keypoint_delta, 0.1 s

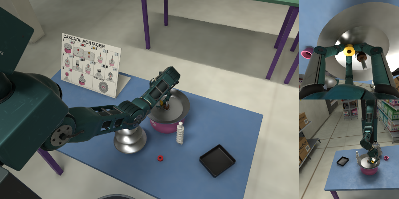R -14 948 796, 0 100 0, 78 0 -63, 26, tips 0 -22 150, 19 11 150, -18 10 150. Camera 1781, -5 75 65, 100 7 0

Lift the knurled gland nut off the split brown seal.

R500501500510500492490500508t500499500i501500500m499500500
